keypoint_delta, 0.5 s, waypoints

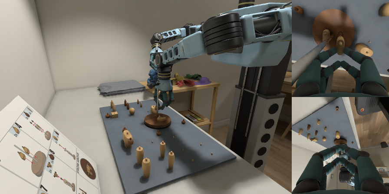R 64 160 979, -3 74 -67, 100 0 -5, 0, tips 19 -5 129, 19 5 130, -19 5 130, -19 -5 130. L 81 302 724, -1 100 0, -54 0 84, 12, tips 19 14 130, 19 -15 131, -19 -5 128, -19 7 128. Base. Camera 1165, -1 34 94, 100 2 0

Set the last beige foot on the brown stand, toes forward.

R500500500t500517490i500475483m500474483r500525484 L496520491509499491491499509t500491496i500515494m500506497r500495497
